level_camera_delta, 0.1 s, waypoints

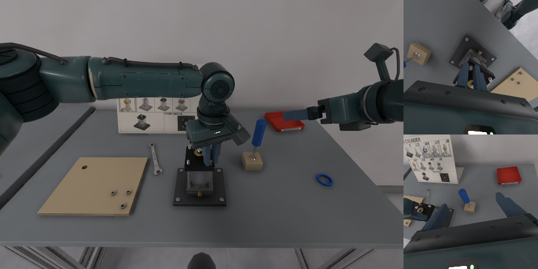R 257 217 368, -28 57 77, 94 0 34, 110. L 24 336 324, 0 100 0, -93 0 -38, 12. Base. Head 0 38. Camera 496, 0 62 79, 100 0 0

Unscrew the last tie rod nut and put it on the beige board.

R500499500500500500500 L501499497500442499488 B499500500 E501499
